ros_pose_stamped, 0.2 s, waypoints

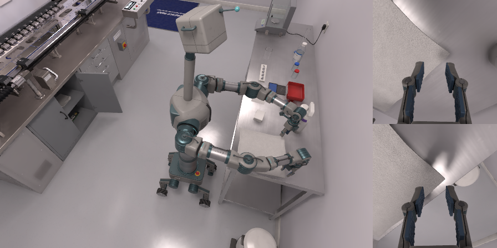R 662 -147 967, -2 0 -100, 71 -71 -1, 37. L 654 135 979, -2 0 -100, 75 66 -2, 37. Base. Camera 190 -814 2213, -14 57 -81, 97 24 0
right_pose: {position: {x: 0.6622, y: -0.1471, z: 0.9672}, orientation: {x: -0.924, y: -0.382, z: 0.008, w: 0.004}}
right_gripper: {position: 0.0371}
left_pose: {position: {x: 0.6539, y: 0.1355, z: 0.9789}, orientation: {x: -0.415, y: -0.910, z: 0.005, w: 0.008}}
left_gripper: {position: 0.0368}
base: {forward: 0.0000, left: 0.0000, turn_left: 0.000}

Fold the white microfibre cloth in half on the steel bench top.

right_pose: {position: {x: 0.6687, y: -0.1471, z: 0.9633}, orientation: {x: -0.924, y: -0.382, z: 0.008, w: -0.001}}
left_pose: {position: {x: 0.6679, y: 0.1421, z: 0.9687}, orientation: {x: -0.387, y: -0.922, z: 0.001, w: 0.002}}
base: {forward: 0.0000, left: 0.0008, turn_left: 0.000}
